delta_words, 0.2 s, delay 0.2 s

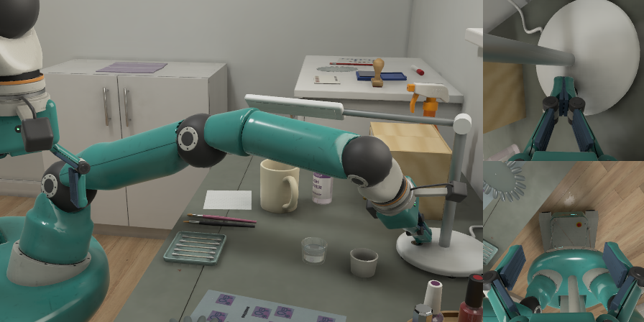R -238 254 529, 0 100 0, -81 0 -58, 96. L 311 411 789, 57 71 41, -23 61 -76, 0. Camera 1189, 0 33 94, 100 0 0

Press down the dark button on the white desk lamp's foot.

R right 0 L away 1 open 1
